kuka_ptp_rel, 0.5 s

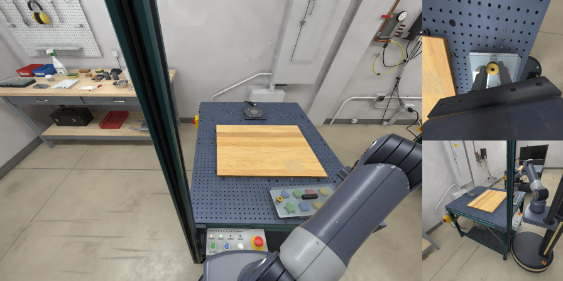R joints 52 60 61 0 59 -165, 414 -452 88, 0 0 -100, -92 -39 0, 27. Torso joints 565. Base. Head 0 43. Camera 24 152 776, 73 0 -68, 0 -100 0

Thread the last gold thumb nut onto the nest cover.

PTP_REL {A1 0.21, A2 0.64, A3 0.54, A4 0.00, A5 -1.18, A6 -0.21}
GRIP(0.0)
